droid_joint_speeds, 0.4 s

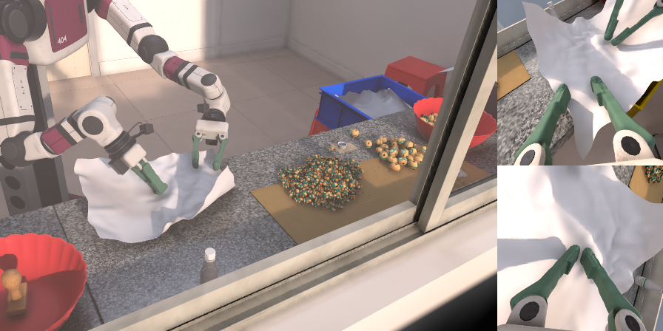R joints 10 24 120 24 -88 -42, 490 -313 770, 62 9 -78, 68 -56 47, 4. L joints 61 -14 32 63 -57 -76, 563 -175 769, 14 -90 -40, -99 -15 0, 36. Torso joints 628. Camera 845 -1125 1433, -15 82 -56, 97 23 8

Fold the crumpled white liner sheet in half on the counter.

[-0.13, 0.34, 0.01, 0.27, 0.19, 0.11, 0.93, -0.01, 0.00, 0.02, -0.01, -0.01, 0.01, 0.64, 0.000]
